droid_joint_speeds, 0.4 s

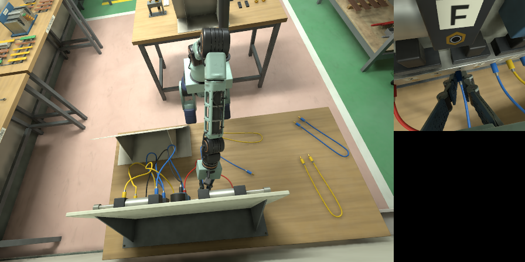R joints -12 41 -16 98 -17 14 15, 684 -63 77, 48 -23 -84, -1 -97 26, 13. Torso joints 368. Base. Camera 818 -11 967, -46 -6 -89, 8 99 -11

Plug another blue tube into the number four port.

[0.00, -0.01, 0.00, 0.02, 0.00, -0.01, 0.01, 1.00, 0.000, 0.000, 0.000, 0.000]
